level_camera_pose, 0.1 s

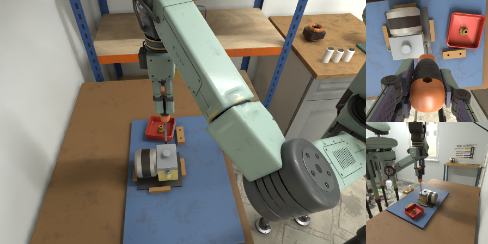R -43 381 430, -1 100 0, 3 0 100, 31. Camera 632, 0 73 69, 100 0 0
R489595357499600500503500600031

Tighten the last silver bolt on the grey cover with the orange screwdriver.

R489596357500600500533500595020
